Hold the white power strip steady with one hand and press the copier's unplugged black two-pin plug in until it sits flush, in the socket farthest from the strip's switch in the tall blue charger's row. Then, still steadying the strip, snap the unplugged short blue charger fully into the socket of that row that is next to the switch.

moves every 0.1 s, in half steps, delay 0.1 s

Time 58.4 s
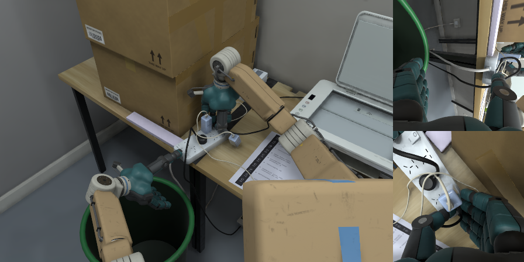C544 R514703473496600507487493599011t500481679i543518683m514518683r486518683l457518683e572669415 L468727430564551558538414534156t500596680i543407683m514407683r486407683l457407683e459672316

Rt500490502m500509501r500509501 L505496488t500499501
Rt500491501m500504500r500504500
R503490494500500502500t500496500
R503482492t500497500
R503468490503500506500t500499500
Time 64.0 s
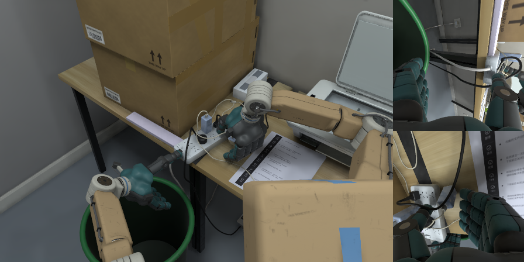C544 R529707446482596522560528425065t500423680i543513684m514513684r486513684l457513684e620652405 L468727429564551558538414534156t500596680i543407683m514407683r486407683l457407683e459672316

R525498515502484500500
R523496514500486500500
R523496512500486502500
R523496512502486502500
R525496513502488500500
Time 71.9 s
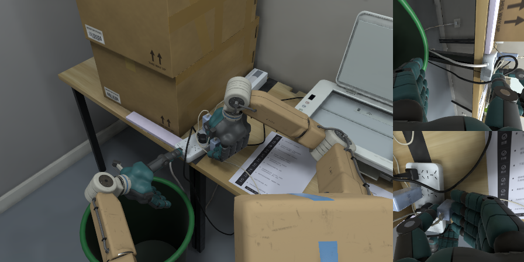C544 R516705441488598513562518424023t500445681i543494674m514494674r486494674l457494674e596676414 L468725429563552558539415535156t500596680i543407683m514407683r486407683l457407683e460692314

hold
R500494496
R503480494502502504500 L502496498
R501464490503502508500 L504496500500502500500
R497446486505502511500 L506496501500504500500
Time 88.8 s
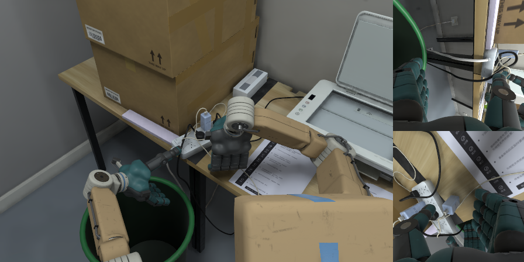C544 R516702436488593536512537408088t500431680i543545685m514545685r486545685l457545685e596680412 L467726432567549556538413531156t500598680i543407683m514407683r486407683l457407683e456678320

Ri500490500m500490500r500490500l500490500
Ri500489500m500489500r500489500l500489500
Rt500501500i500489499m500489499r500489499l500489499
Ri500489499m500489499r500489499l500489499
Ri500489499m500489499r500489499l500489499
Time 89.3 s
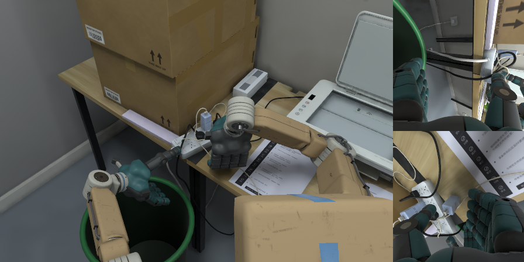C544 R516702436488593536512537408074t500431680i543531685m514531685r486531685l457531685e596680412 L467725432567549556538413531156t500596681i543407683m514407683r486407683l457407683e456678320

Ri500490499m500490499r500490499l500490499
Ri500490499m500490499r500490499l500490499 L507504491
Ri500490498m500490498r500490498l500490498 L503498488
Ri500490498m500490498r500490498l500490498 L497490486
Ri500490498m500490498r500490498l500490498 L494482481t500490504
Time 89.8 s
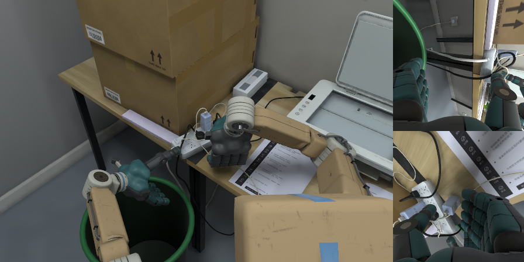C544 R516702436488593536512537408059t500432680i543516683m514516683r486516683l457516683e596680412 L467725432567549556538413531156t500594681i543407683m514407683r486407683l457407683e456678319

Ri500492498m500492498r500492498l500492498 L490478479
L488478481t500503499
L490484485500500502500t500508497
L493490487t500509496
Lt500507497
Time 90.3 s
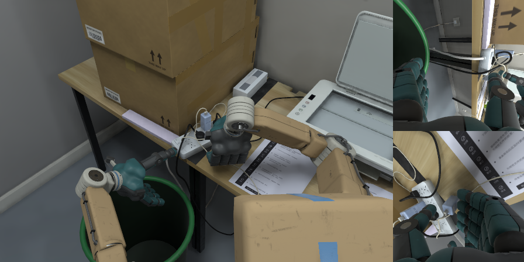C544 R516702436488593536512537408050t500432680i543507681m514507681r486507681l457507681e596680412 L463722429565552555540415533156t500591683i543407683m514407683r486407683l457407683e455683316

hold
hold
R502494498 Lt500502499
R502492498e496504504 L503492494e495500506
Re497502510 Le495516506
Re497502514 Le493528505
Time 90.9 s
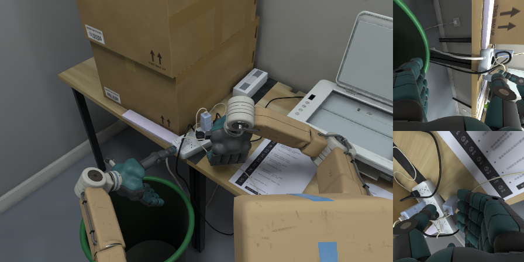C544 R516702436488593536512537408050t500432680i543507681m514507681r486507681l457507681e597679413 L463721429565552555540415533156t500596680i543407683m514407683r486407683l457407683e454687316

Re498500516 Le493530505
R502496498e499500514 L502496496e493530507
Re497502512 L502496496e491526507
Re495504510 L502496496e491520507
R502496498 L502496496e493508505
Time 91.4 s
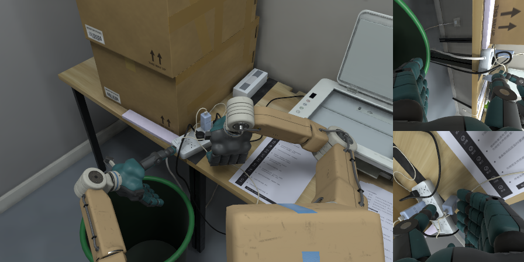C544 R516702436489592536512538408050t500432680i543507681m514507681r486507681l457507681e598677416 L463722429565552555540415533156t500596680i543407683m514407683r486407683l457407683e454696316

hold
R502496498
hold
hold
hold
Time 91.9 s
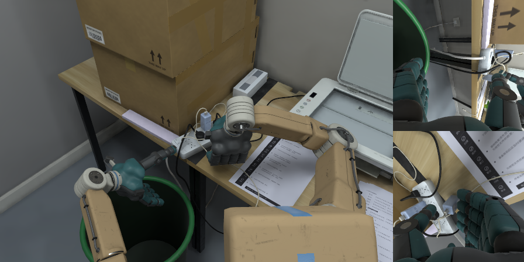C544 R516702436488592536512538408050t500432680i543507681m514507681r486507681l457507681e598676417 L463721429565552555540415533156t500596680i543407683m514407683r486407683l457407683e453698317

L496498504500496500500
L491498513500490500500
L485500525500486500500
L483506532500482500500
L480514534502482500500
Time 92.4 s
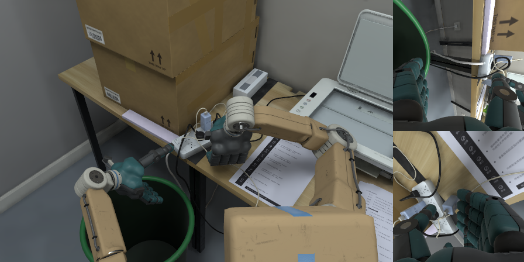C544 R516702436489592536512538408050t500432680i543507681m514507681r486507681l457507681e598677417 L460722434561552560537414536156t500596680i543407683m514407683r486407683l457407683e453696318

L483524530502484500500
L490534519500488500500
L497538510
L502534500500496502500
L505524494
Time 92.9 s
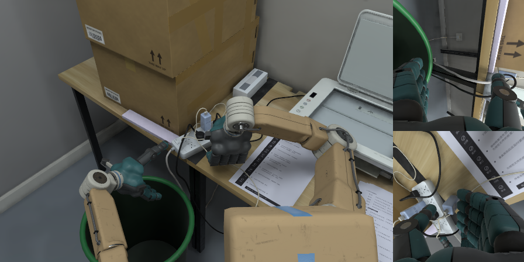C544 R516702436488593536512537408050t500432680i543507681m514507681r486507681l457507681e598677417 L457730441556551565533414539156t500597680i543407683m514407683r486407683l457407683e453691320

L509512487500502500500
L510500483500506500500
L510496479500506502500
L513496475500508500500
L513496473500510500500
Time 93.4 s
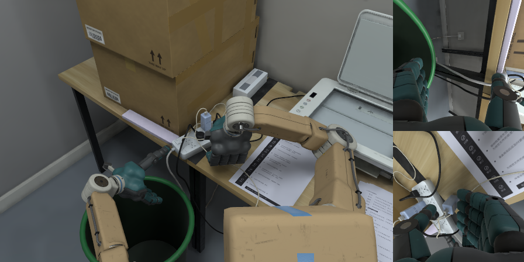C544 R516702436488593536512537408050t500432680i543507681m514507681r486507681l457507681e598676417 L458734439557552564535415538156t500597680i543407683m514407683r486407683l457407683e454693320

L513494473500510500500
L511494475502510500500
L508494479502508500500
Lt500499501
L505494490
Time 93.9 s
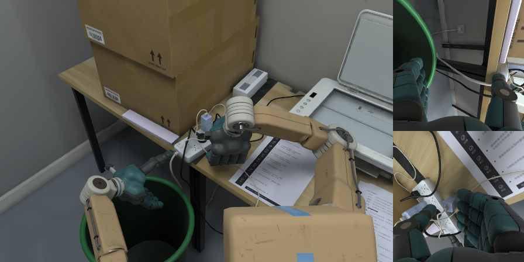C544 R516702436488593536512537408050t500432680i543507681m514507681r486507681l457507681e598676417 L460734435561552560538415536156t500597680i543407683m514407683r486407683l457407683e453695319

hold
hold
R504498498 L503486494
R504502498 L500476496t500499500
R506508499500498500500 L504464496500502500500
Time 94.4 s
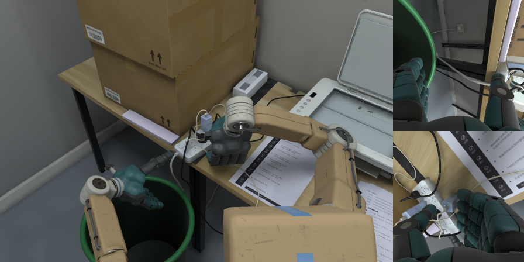C544 R516702436488593536512537408050t500432680i543507681m514507681r486507681l457507681e598676417 L460734434562552559538414535156t500596681i543407683m514407683r486407683l457407683e453695319

R506512499498498500500 L513460493500504500500t500500499
R506512501498498498500 L523460492500508500500
R504514500 L533466489500512500500
R502512500 L535476490500514500500t500501500
R502508498500498500500 L533486489500512500500
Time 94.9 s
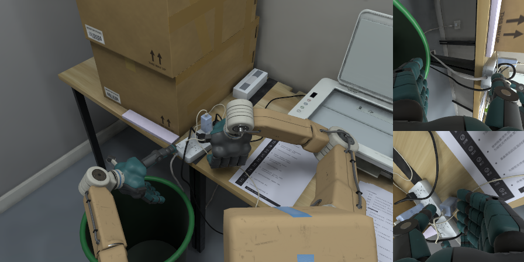C544 R517706437489593535514536408050t500432680i543507681m514507681r486507681l457507681e599679416 L465725434566552555540414533156t500595680i543407683m514407683r486407683l457407683e454690321

R504504498 L523496492500508500500
L513504493
R504498498 L507504493502502500500
R502496498500500500500 L503506490
L501506490
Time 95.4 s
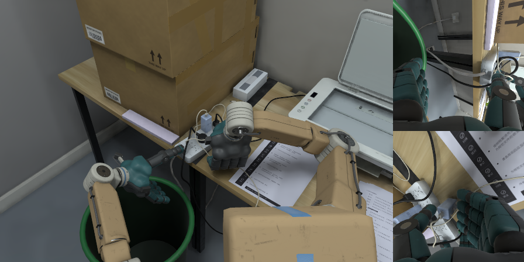C544 R517708437489593535515536408050t500432680i543507681m514507681r486507681l457507681e600679416 L469725434568552552542414531156t500597680i543407683m514407683r486407683l457407683e455689322

L499506490
hold
L501500492
R502496498 Lt500496502
Lt500495502
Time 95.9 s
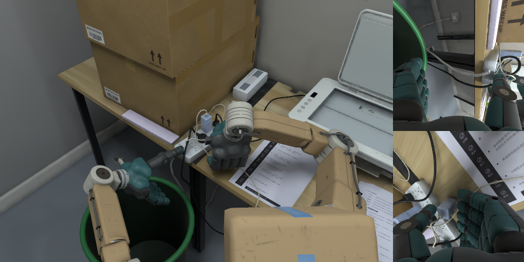C544 R517708437489593535515536408050t500432680i543507681m514507681r486507681l457507681e599680416 L468727433569551552541414530156t500599679i543407683m514407683r486407683l457407683e454689322

Rt500513500i500492495m500492495r500492495l500492495
R502494498500500500500t500523500i500487493m500487493r500487493l500487493 Lt500494502
Ri500487493m500487493r500487493l500487493 Lt500494503
Rt500517499i500489493m500489493r500489493l500489493 Lt500494503
Rt500520498i500489492m500489492r500489492l500489492 Lt500494503
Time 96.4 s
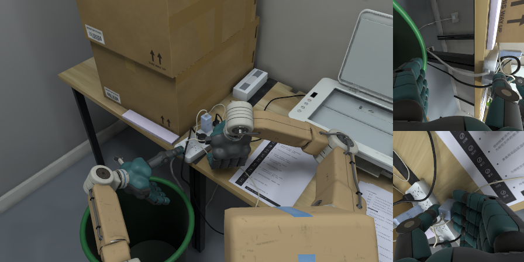C544 R517708437489593534515536408026t500445681i543497675m514497675r486497675l457497675e599680416 L468727433569551552541414530156t500598679i543407683m514407683r486407683l457407683e454689322

Rt500525497i500488492m500488492r500488492l500488492 Lt500493503
Ri500488492m500488492r500488492l500488492
Ri500488492m500488492r500488492l500488492 Lt500493503
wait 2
R501478494498498504500 L501504490t500493504
R499460492497494506500
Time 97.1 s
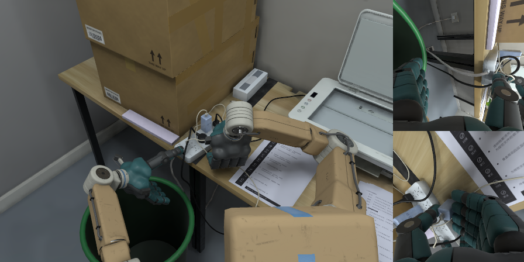C544 R517707437488593533515535408024t500445681i543495674m514495674r486495674l457495674e600678416 L468727434569551552541414530156t500598679i543407683m514407683r486407683l457407683e454689322

R495438491497488508500 L501504490t500492504
R485422490497480506500 L501506490t500491504
R467414492496474504500 Lt500490504
R448418497496470502500
R435426503497468506500
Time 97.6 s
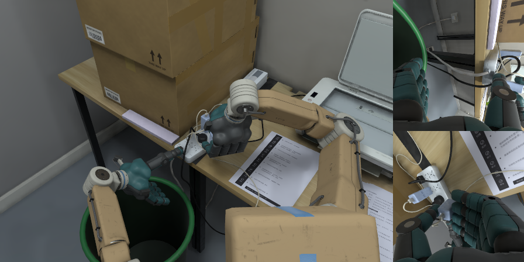C544 R511690435479594528529533410024t500445681i543495674m514495674r486495674l457495674e599666418 L468727433569550552541414529156t500598680i543407683m514407683r486407683l457407683e454690321

R432436511501468512500 Lt500490505
R429446521504468515500 Lt500489505
R429458527504468515500
R429478529505474513500 L503504492t500488505
R437496527505480511500
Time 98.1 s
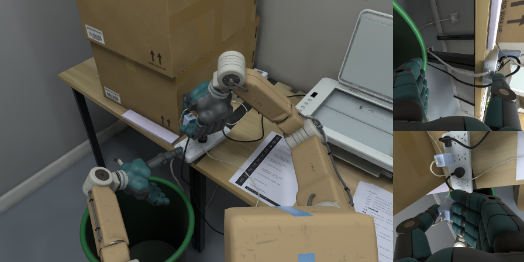C544 R490676441462590518552538424024t500445681i543495674m514495674r486495674l457495674e573673423 L468727433569550552541413529156t500598680i543407683m514407683r486407683l457407683e454690321

R451516525506486505500
R469528523506492501500
R494534517505496494500 Lt500489505
R517532512503500492500 Lt500488505
R531526507503502492500
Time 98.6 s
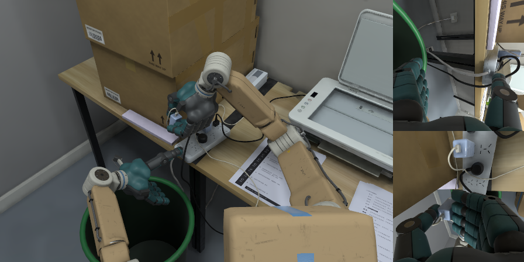C544 R484684447462591517559538429024t500445681i543495674m514495674r486495674l457495674e567680422 L468727433569550552541413529156t500597680i543407683m514407683r486407683l457407683e454690321

R536518504503500492500
R522508500503500494500
R508500499
hold
hold
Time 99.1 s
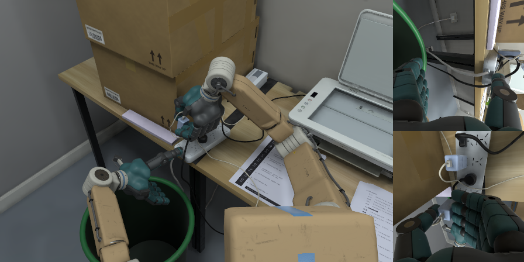C544 R489687448466592519560537429024t500445681i543495674m514495674r486495674l457495674e571680422 L468727433569550552540413529156t500596680i543407683m514407683r486407683l457407683e454690321

R498506498
R498516498500500498500
R498522498500500496500
R498522498
R502522500500500496500
